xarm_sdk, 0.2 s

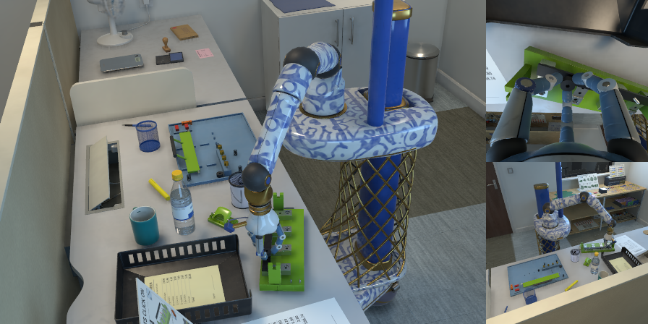R 386 459 70, -5 0 -100, -46 -89 3, 21, tips 0 -17 146, 14 10 146, -19 11 147. Base. Camera 635 1588 1106, -15 -83 -54, -97 22 -6
arm.set_servo_cartesian([385.8, 458.5, 70.1, 178.4, 2.5, -27.6])
arm.set_gripper_position(128)
arm.move_thumb(0.0, -16.6, 145.9)
arm.move_index(14.4, 10.4, 146.3)
arm.move_middle(-18.8, 11.1, 147.1)
base.move(0.0, 0.0, 0.0)

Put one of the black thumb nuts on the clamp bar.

arm.set_servo_cartesian([385.5, 458.8, 68.9, 178.4, 2.5, -27.5])
arm.set_gripper_position(151)
arm.move_thumb(0.0, -18.9, 145.9)
arm.move_index(16.4, 11.4, 146.2)
arm.move_middle(-20.8, 11.1, 147.1)
base.move(0.1, -0.1, 0.0)
